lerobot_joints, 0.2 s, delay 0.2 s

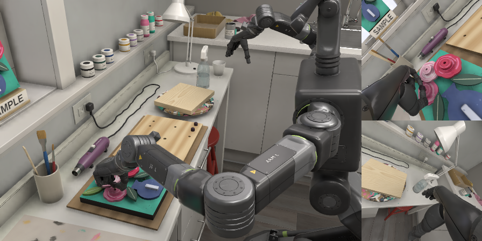R joints 94 95 -57 125 -105 92 -124, 390 -446 985, 0 1 -100, 88 -48 0, 96, tips 15 -12 123, 21 106 124, 4 106 125, -13 107 122, -28 104 102. L joints 94 66 -90 99 67 -49 31, 582 337 817, 5 0 -100, -98 17 -5, 4, tips 18 -33 106, 19 -59 108, 7 -45 63, -10 -43 56, -22 -42 51. Torso joints 181. Base. Camera 129 1005 1500, 30 -81 -50, -94 -34 1
{"right_j1.pos": 94.2, "right_j2.pos": 94.7, "right_j3.pos": -57.4, "right_j4.pos": 125.4, "right_j5.pos": -105.1, "right_j6.pos": 92.1, "right_j7.pos": -124.2, "right_grip.pos": 100, "right_thumb_x.pos": 15.0, "right_thumb_y.pos": -12.0, "right_thumb_z.pos": 123.1, "right_index_x.pos": 21.1, "right_index_y.pos": 105.6, "right_index_z.pos": 124.2, "right_middle_x.pos": 4.0, "right_middle_y.pos": 106.2, "right_middle_z.pos": 125.3, "right_ring_x.pos": -12.5, "right_ring_y.pos": 106.7, "right_ring_z.pos": 121.6, "right_little_x.pos": -28.1, "right_little_y.pos": 104.4, "right_little_z.pos": 102.2, "left_j1.pos": 93.6, "left_j2.pos": 66.3, "left_j3.pos": -90.4, "left_j4.pos": 98.7, "left_j5.pos": 67.0, "left_j6.pos": -48.6, "left_j7.pos": 30.8, "left_grip.pos": 4, "left_thumb_x.pos": 18.1, "left_thumb_y.pos": -33.0, "left_thumb_z.pos": 106.2, "left_index_x.pos": 19.0, "left_index_y.pos": -58.9, "left_index_z.pos": 108.1, "left_middle_x.pos": 6.7, "left_middle_y.pos": -45.2, "left_middle_z.pos": 62.5, "left_ring_x.pos": -10.1, "left_ring_y.pos": -42.6, "left_ring_z.pos": 55.8, "left_little_x.pos": -22.1, "left_little_y.pos": -41.8, "left_little_z.pos": 50.7, "t1.pos": 180.9, "forward.pos": 0.0, "left.pos": 0.0, "turn_left.pos": 0.0}

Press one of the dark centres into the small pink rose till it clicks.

{"right_j1.pos": 94.3, "right_j2.pos": 94.7, "right_j3.pos": -57.4, "right_j4.pos": 125.4, "right_j5.pos": -105.0, "right_j6.pos": 92.2, "right_j7.pos": -124.2, "right_grip.pos": 100, "right_thumb_x.pos": 14.9, "right_thumb_y.pos": -11.9, "right_thumb_z.pos": 123.1, "right_index_x.pos": 21.1, "right_index_y.pos": 105.6, "right_index_z.pos": 124.3, "right_middle_x.pos": 3.9, "right_middle_y.pos": 106.2, "right_middle_z.pos": 125.3, "right_ring_x.pos": -12.6, "right_ring_y.pos": 106.7, "right_ring_z.pos": 121.6, "right_little_x.pos": -28.2, "right_little_y.pos": 104.3, "right_little_z.pos": 102.2, "left_j1.pos": 94.5, "left_j2.pos": 66.7, "left_j3.pos": -92.6, "left_j4.pos": 99.0, "left_j5.pos": 66.1, "left_j6.pos": -46.9, "left_j7.pos": 31.8, "left_grip.pos": 0, "left_thumb_x.pos": 18.9, "left_thumb_y.pos": -41.7, "left_thumb_z.pos": 102.0, "left_index_x.pos": 20.4, "left_index_y.pos": -48.9, "left_index_z.pos": 102.8, "left_middle_x.pos": 6.7, "left_middle_y.pos": -44.8, "left_middle_z.pos": 62.7, "left_ring_x.pos": -10.3, "left_ring_y.pos": -42.8, "left_ring_z.pos": 55.6, "left_little_x.pos": -21.6, "left_little_y.pos": -41.8, "left_little_z.pos": 51.0, "t1.pos": 180.5, "forward.pos": 0.0, "left.pos": -0.1, "turn_left.pos": 0.0}
